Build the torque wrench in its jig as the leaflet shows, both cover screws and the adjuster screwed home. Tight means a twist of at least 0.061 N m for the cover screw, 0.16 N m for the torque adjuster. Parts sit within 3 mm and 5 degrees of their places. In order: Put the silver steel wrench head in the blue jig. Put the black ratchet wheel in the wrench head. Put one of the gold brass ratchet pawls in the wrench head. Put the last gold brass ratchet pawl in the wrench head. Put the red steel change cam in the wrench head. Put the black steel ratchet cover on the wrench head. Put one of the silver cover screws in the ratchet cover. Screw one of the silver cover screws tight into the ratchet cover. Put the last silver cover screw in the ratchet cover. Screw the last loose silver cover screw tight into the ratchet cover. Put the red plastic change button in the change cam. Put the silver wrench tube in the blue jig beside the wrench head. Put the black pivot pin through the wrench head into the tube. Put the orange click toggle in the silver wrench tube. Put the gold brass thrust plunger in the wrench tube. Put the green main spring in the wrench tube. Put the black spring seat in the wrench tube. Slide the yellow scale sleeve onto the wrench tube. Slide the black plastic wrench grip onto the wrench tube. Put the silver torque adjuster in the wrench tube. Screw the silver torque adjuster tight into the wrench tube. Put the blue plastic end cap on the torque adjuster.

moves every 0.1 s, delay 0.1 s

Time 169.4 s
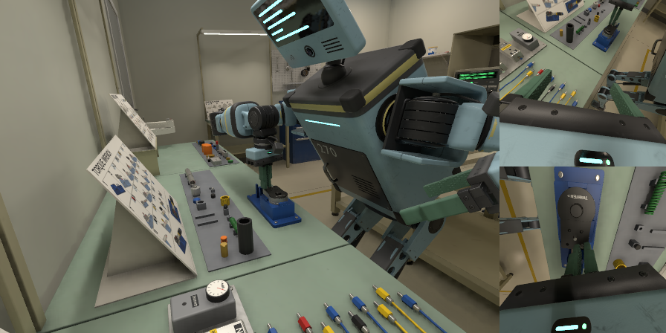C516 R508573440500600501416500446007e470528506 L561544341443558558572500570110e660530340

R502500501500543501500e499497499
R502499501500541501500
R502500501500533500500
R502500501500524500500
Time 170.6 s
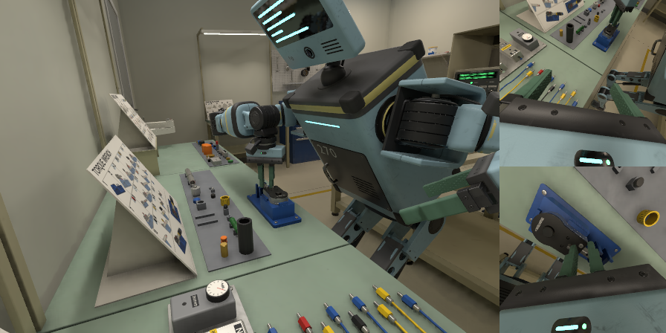C516 R508573441500600501405499532012e469528506 L561544341443558558572500570110e660531340

R500494500500498500500
R499496500500491500500
R498498500500481500500
R498499500500470499500
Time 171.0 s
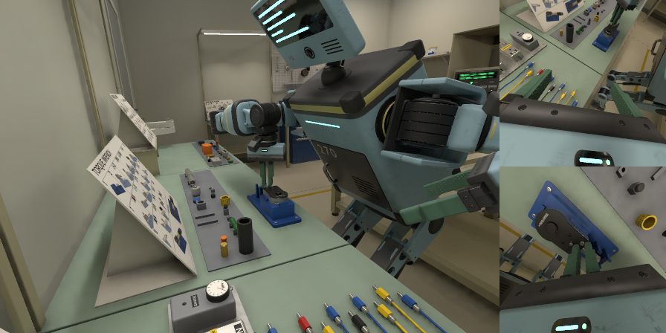C516 R509571441499600501402499521010e469527506 L561544341443558558572500570110e660531340

R498500500500462499500
R498500500500458500500
R498500500500457500500e500497500
R499500499500457500500e500497500
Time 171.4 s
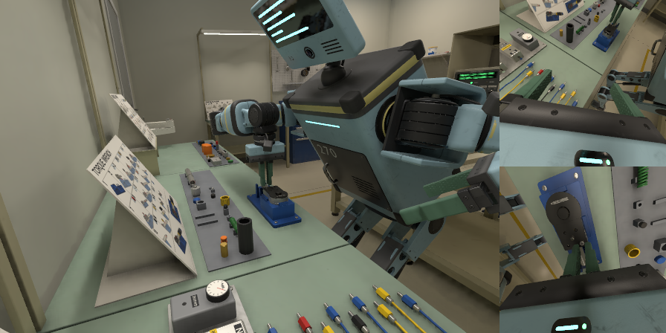C516 R508571441500600501407500464010e469528506 L561544341443558558572500570110e660531340

R499500499500457500500e501499499
R499500498501457500500
R499501498501457499500
R499500498500457499500
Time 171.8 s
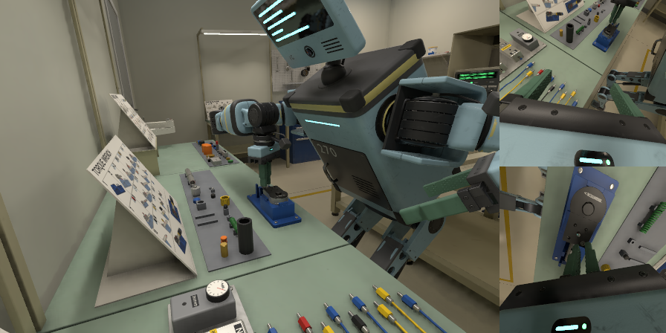C516 R507571440499600501449501414010e470527506 L561544341443558559572500570110e660530340

R499499499500457500500
R500500498500457500500
R500500497500457499500
R500500498500458499500
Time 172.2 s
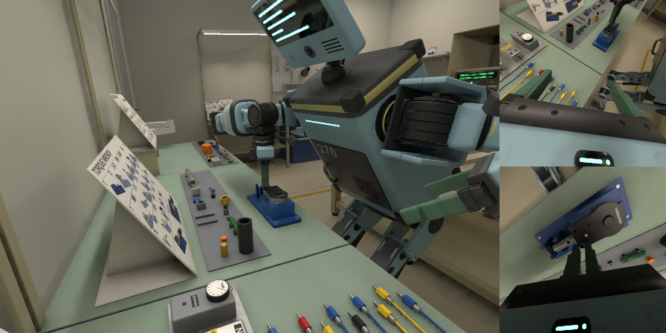C516 R507571439499600501512501401010e470528505 L561544341443558558572500570110e660530340

R501500499500458500500
R501500498500457500500e500496497
R501500498501458500500
R501499499501466500500
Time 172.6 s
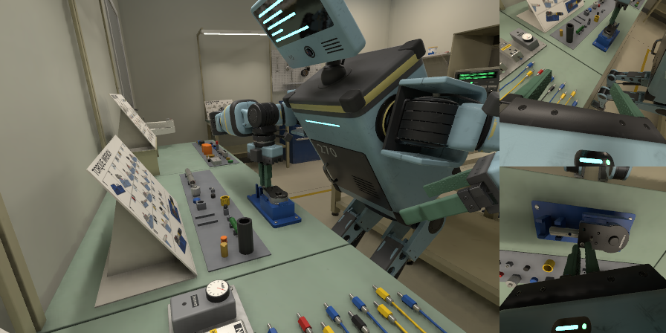C516 R507571438499600501570501429010e470528504 L561544341443558558572500570110e660531340

R501500500500476500500
R501500500500488500500
R500500500500496500500
hold
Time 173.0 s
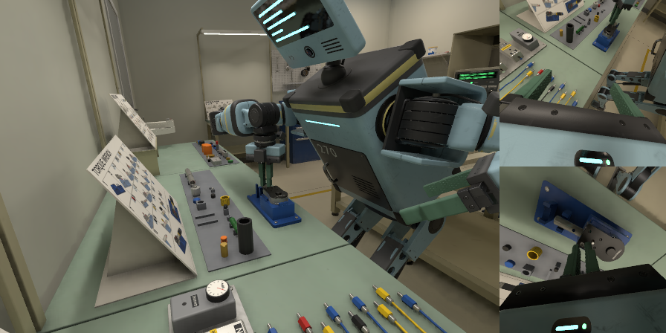C516 R508571438499600501588501453010e470527504 L561544341443558558572500570110e660531340

hold
R500498500
R500495500
R497491502
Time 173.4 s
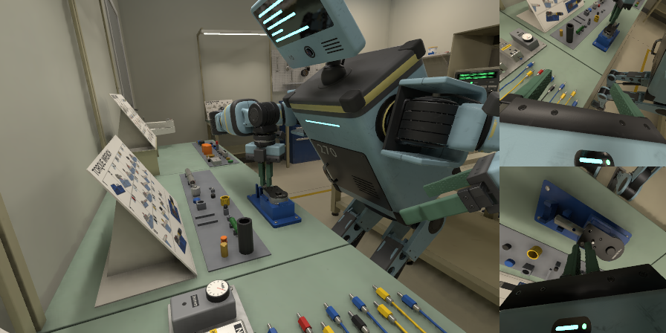C516 R508570438499600501588501453010e470527504 L561544341443558558572500570110e660531340

R492490505500501500500e499486509
R487492508500504500500e499480516
R484494510500508500504e500486519
R482496512500512500500
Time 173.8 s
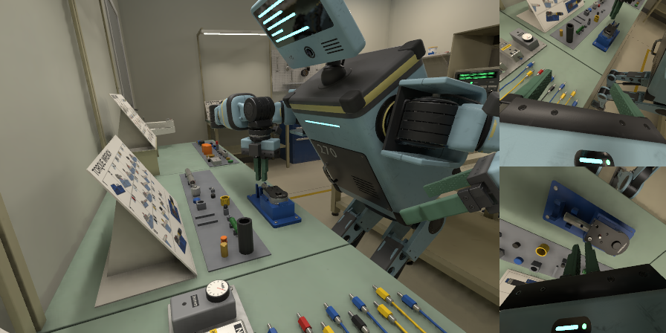C516 R503567441499600501586501450010e469522507 L561544341443558558572500570110e660531340

R481498513500515500500
R481500514500517500497
R482501515500517500500
R483502515500517500500
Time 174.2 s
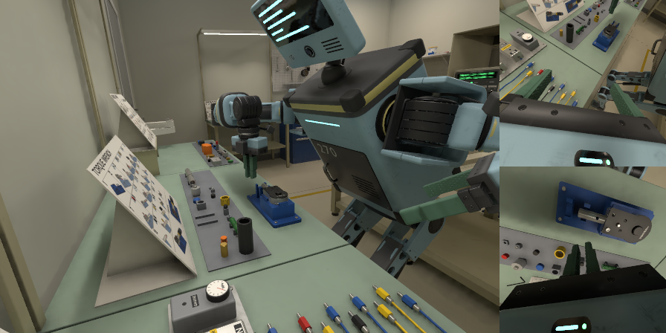C516 R495566446500600501572501431011e469521517 L561544341443558559572500570110e660530340

R484503515500517500500
R484503516500517500500
R484504516500516501500
R484504515500516501500
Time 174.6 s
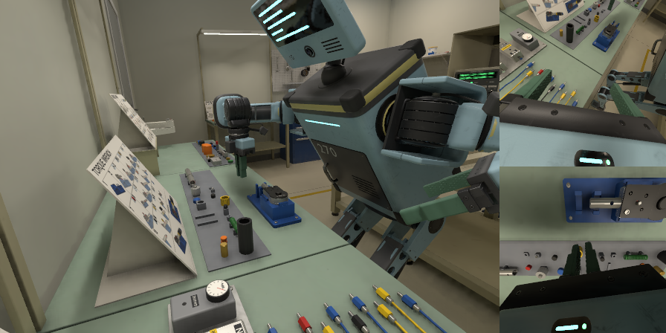C516 R487567453500600501552501414011e471522526 L561544341443558558572500570110e660530340

R484504515500517500500
R484504515500517500500e505499518
R485504515500517500504
R485504515500517500500
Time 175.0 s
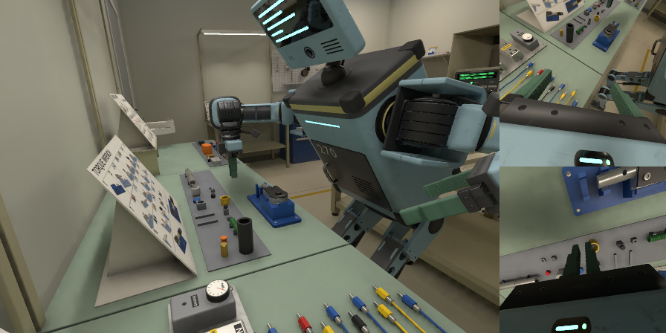C516 R480569459500600501528501404011e473522534 L561544341443558558572500570110e660531340

R484504516500517501500
R484504516500516501500
R484503515500516500500
R484504515500517500500
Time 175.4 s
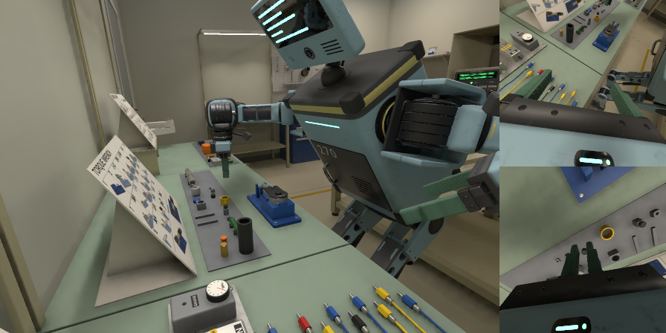C516 R473571466499600501503501400015e475523542 L561544341443558558572500570110e660531340

R484505515500517500500
R484505515500517500503
R484505515500516500500
R486506514500515500500
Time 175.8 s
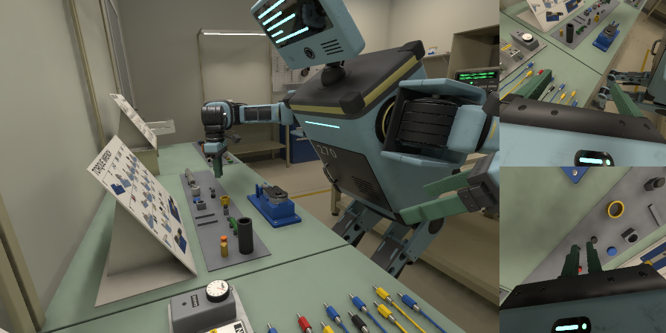C516 R465573472500600501476501403018e478524547 L561544341443558558572500570110e660531340

R487509514500513501495e506500509
R488512512500507501500
R489514510500502500500
R492516508
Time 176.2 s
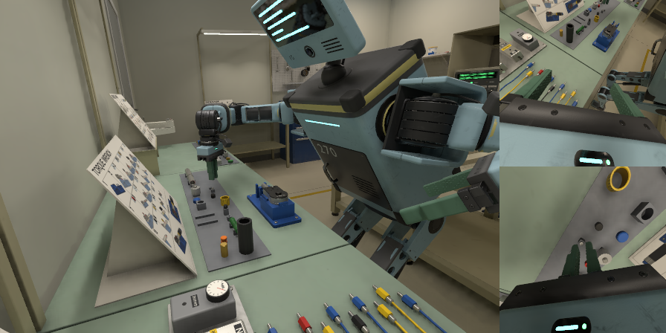C516 R459577478500600501462500408013e480525552 L561544341443558559572500570110e660530340

R493514507
R497510504
R499507502
R499504500
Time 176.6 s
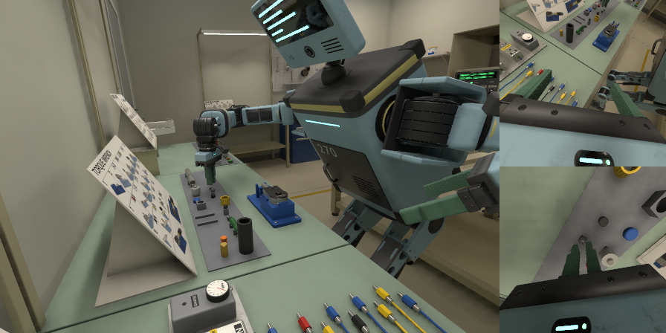C516 R457583480500600501462501408013e481528553 L561544341443558558572500570110e660531340

R499503499
R500502499
R500502500
hold
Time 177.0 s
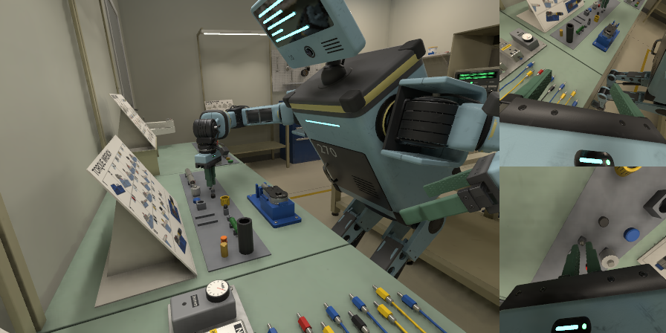C516 R457584480500600501462501407013e481528553 L561544341443558558572500570110e660531340

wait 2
R500501500
R501503501
R501505501
R500505500
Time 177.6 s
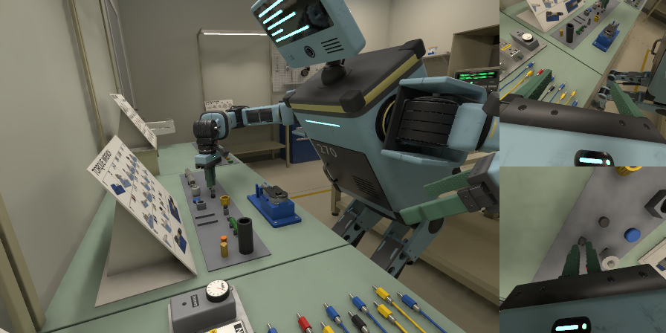C516 R457585480500600501462501407013e481529553 L561544341443558558572500570110e660531340

R499504500
R499504500
hold
R500501500
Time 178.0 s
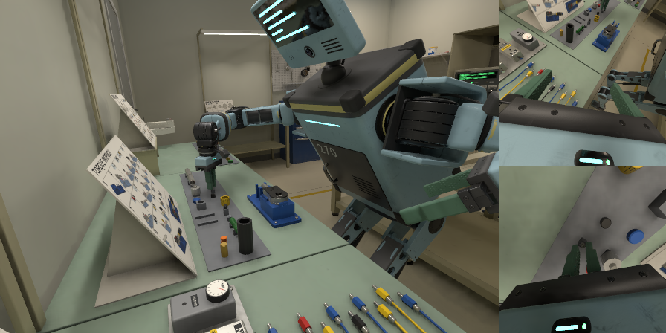C516 R457587480500600501462501407013e481529553 L561544341443558558572500570110e660531340

hold
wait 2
R500500500500500500487
hold
hold
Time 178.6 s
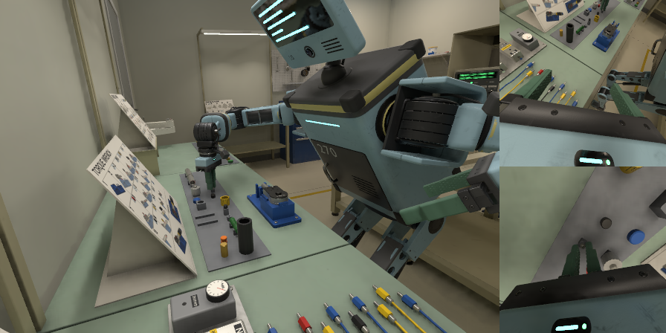C516 R457587480500600501462501407008e481530553 L561544341443558558572500570110e660531340

hold
hold
hold
R500499499
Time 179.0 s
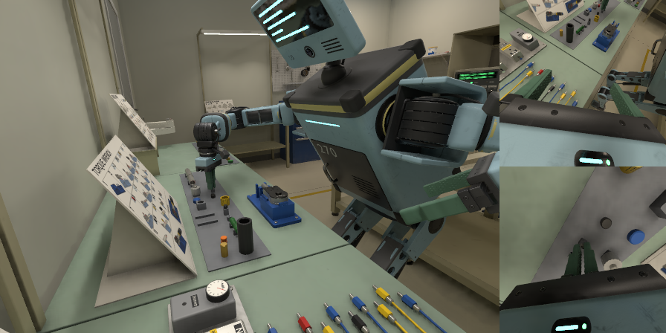C516 R457587480500600501462501407007e481529553 L561544341443558558572500570110e660531340

R500497499
R500494500
R500491501
R500488501
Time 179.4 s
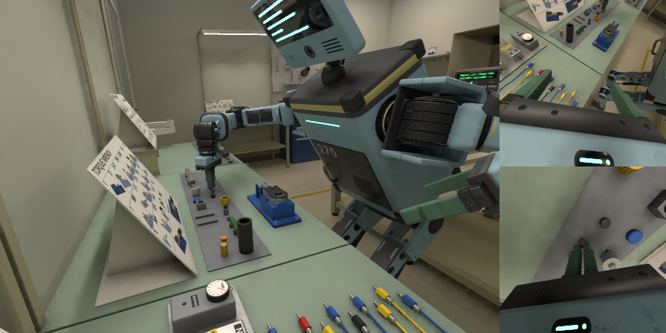C516 R457586480500600501462501407006e481529553 L561544341443558558572500570110e660531340

R500486500
R500488500
R500489500
R501482499
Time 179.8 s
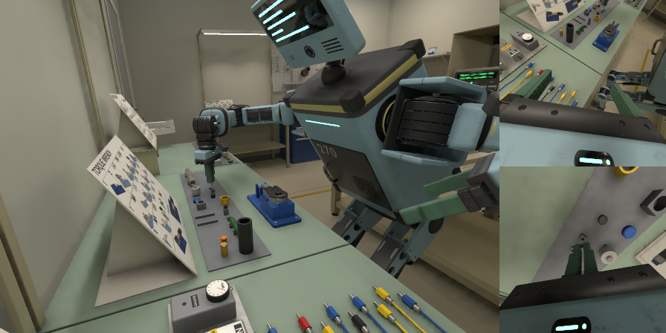C516 R457580480500600501462501407006e481527553 L561544341443558558572500570110e660531340

R504476496
R513477490e496488494
R523482484
R529487480
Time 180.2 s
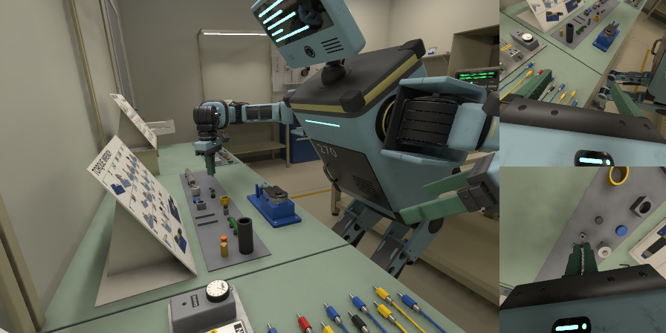C516 R459571478500600501462501407006e480523552 L561544341443558558572500570110e660530340

R532492478
R532493477
R532493477
R532494477e490493477
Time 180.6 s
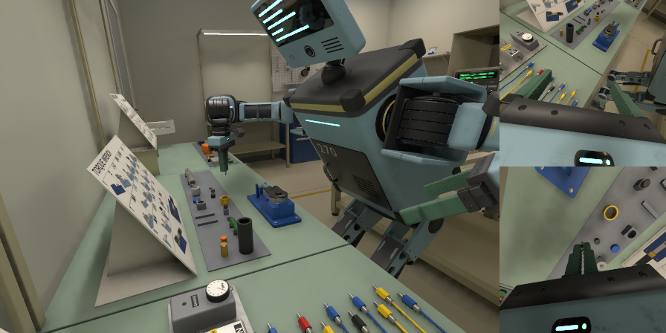C516 R473567470499600501462501407006e477521546 L561544341443558558572500570110e660530340

R532495476
R531495475
R531495476
R531497477
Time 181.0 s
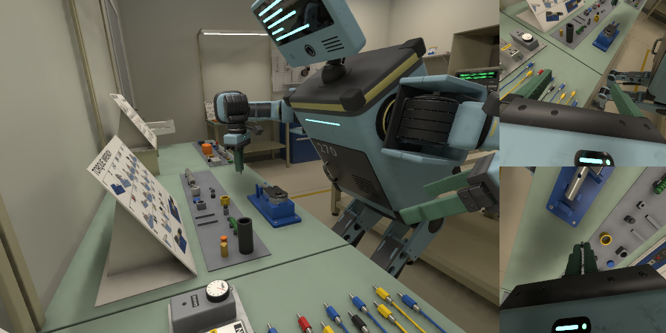C516 R488564459499600501462501408006e473519534 L561544341443558559572500570110e661530340

R532499477
R532502477e494496463
R531505477e495496464
R527506479
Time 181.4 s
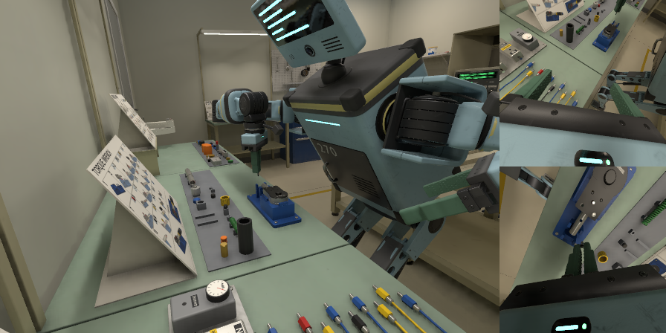C516 R503564450499600501462501407006e470518518 L561544341443558558572500570110e661530340

R523506482
R514507489
R505508495
R501506499
